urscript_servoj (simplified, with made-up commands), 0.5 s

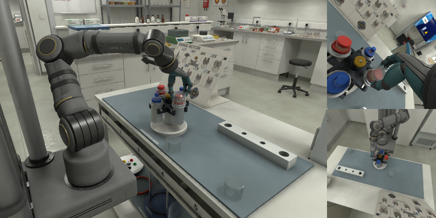R joints -99 50 -129 125 62 63 -48, 409 6 175, 0 -2 -100, 100 0 0, 43, tips 12 11 104, 18 66 105, 3 66 105. Torso joints 502. Base. Camera -66 -589 462, 51 75 -42, 83 -56 1
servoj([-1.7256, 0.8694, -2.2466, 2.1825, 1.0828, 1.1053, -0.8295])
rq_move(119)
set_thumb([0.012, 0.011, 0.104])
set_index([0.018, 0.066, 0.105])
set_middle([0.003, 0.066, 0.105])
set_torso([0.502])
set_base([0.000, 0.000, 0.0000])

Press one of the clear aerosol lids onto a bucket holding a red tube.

servoj([-1.7193, 0.8656, -2.2540, 2.1592, 1.0670, 1.1264, -0.8157])
rq_move(166)
set_thumb([0.013, 0.031, 0.100])
set_index([0.017, 0.054, 0.103])
set_middle([0.003, 0.057, 0.103])
